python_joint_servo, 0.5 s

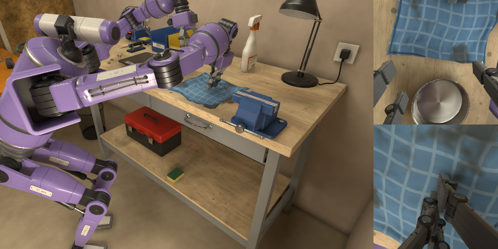R joints 137 31 -73 52 -72 100 9, 688 109 931, -15 14 -98, 68 -70 -21, 0. L joints 131 94 -61 100 115 -96 18, 596 251 1040, 17 -26 -95, -44 -88 17, 108. Torso joints 234. Camera 517 -917 1397, 5 83 -55, 100 -6 0
right.servo_j([2.396, 0.546, -1.282, 0.901, -1.265, 1.737, 0.159])
right.gripper.move(0.000)
left.servo_j([2.286, 1.642, -1.070, 1.744, 1.999, -1.674, 0.313])
left.gripper.move(0.108)
torso.move(0.234)

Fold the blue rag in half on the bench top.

right.servo_j([2.377, 0.551, -1.286, 0.922, -1.273, 1.716, 0.166])
